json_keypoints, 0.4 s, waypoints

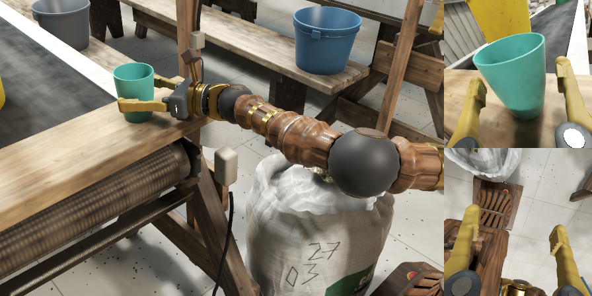R 375 -144 958, 0 0 -100, 0 -100 0, 100. L 664 567 907, 88 46 -7, 46 -89 0, 100. Camera -31 983 1344, 59 -55 -59, -68 -74 1
{"right": {"points": [374.9, -144.1, 1077.6, 375.0, -84.3, 957.5, 374.9, -204.3, 957.8]}, "left": {"points": [558.1, 511.3, 915.7, 691.9, 513.6, 907.2, 636.3, 619.9, 907.0]}}

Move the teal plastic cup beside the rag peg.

{"right": {"points": [375.0, -144.2, 1077.6, 375.0, -84.4, 957.6, 374.9, -204.4, 957.7]}, "left": {"points": [560.9, 513.3, 916.0, 694.8, 515.5, 907.5, 639.3, 621.8, 907.3]}}
